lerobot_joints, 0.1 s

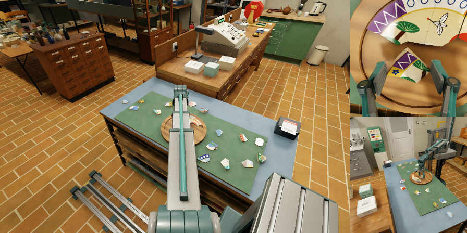R joints 55 90 94 96 0 -90 16, 424 -530 867, -1 0 -100, -95 -33 1, 68. Torso joints 605. Base. Camera 4 103 1601, 43 -60 -68, -81 -59 0
{"j1.pos": 54.6, "j2.pos": 90.0, "j3.pos": 93.5, "j4.pos": 95.6, "j5.pos": -0.4, "j6.pos": -90.1, "j7.pos": 16.4, "grip.pos": 71, "t1.pos": 605.0, "forward.pos": 0.0, "left.pos": 0.0, "turn_left.pos": 0.0}

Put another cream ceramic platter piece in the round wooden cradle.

{"j1.pos": 51.6, "j2.pos": 89.7, "j3.pos": 110.8, "j4.pos": 113.0, "j5.pos": 0.0, "j6.pos": -89.8, "j7.pos": 8.0, "grip.pos": 65, "t1.pos": 605.0, "forward.pos": 0.2, "left.pos": 0.1, "turn_left.pos": 0.0}
